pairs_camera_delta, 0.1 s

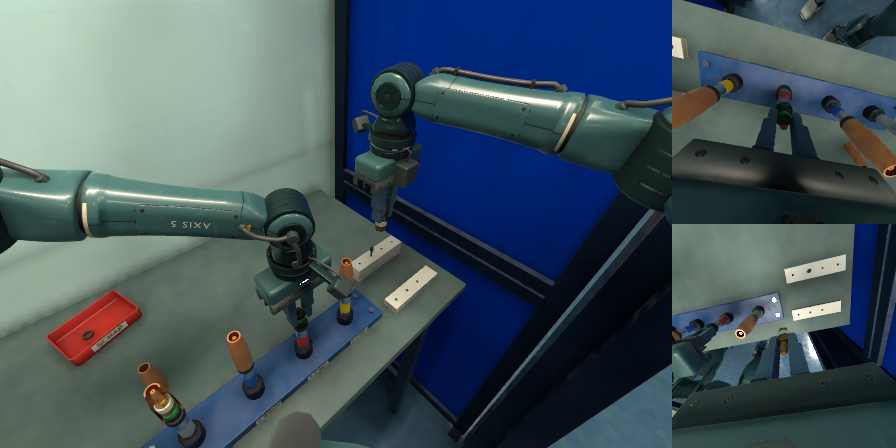R 83 -21 544, -1 77 64, 73 -43 53, 13. L -62 153 520, 0 77 64, -75 42 -51, 19. Base. Camera 598, 0 -77 -64

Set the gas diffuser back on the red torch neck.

R: position x=+0 y=+0 z=+0 grip=-7 | L: position x=+0 y=+3 z=+3 rotation rx=+0.1 ry=+0.0 rz=+0.0 grip=-4 | base forward=+0 left=+0 turn_left=+0.0
